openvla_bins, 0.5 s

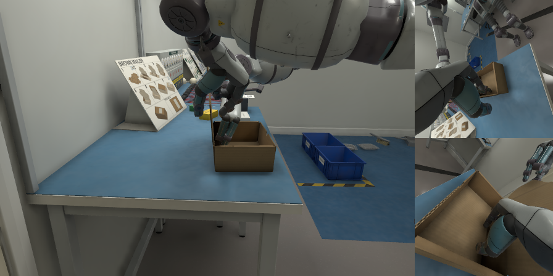R 48 19 898, -25 91 33, -7 32 -94, 31, tips 21 23 153, 22 93 155, 9 54 93. L 12 -66 652, -32 66 68, -87 8 -48, 26, tips 21 -25 153, 22 -90 155, 9 -54 93. Base. Camera 332, 0 -95 -32

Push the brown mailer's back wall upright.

128 128 128 128 128 128 67 128 128 128 128 128 128 128 128 128 129 119 138 151 79 80 56 128 128 128 128 128 128 128 128 128 128 128 128
